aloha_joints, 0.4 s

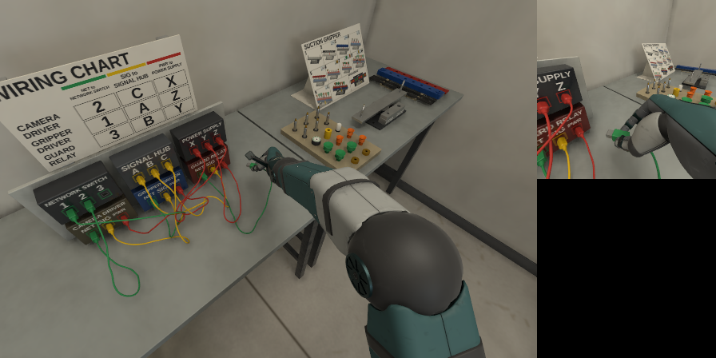R joints -69 42 86 -1 56, 295 704 124, -31 59 -75, 89 46 0, 1, tips 15 37 124, 16 61 126, 7 45 63. Torso joints 598. Base. Head 53 49. Camera -12 236 698, 40 52 -75, 79 -61 0
[-1.199, 0.733, 1.497, -0.016, 0.974, 0.01, 0.015, 0.037, 0.124, 0.016, 0.061, 0.126, 0.007, 0.045, 0.063, 0.598, 0.000, 0.000, 0.000, 0.918, 0.849]

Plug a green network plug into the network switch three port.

[-1.198, 0.719, 1.490, 0.008, 0.974, 0.00, 0.020, 0.074, 0.104, 0.023, 0.023, 0.105, 0.007, 0.045, 0.063, 0.598, 0.000, 0.000, 0.000, 0.918, 0.849]
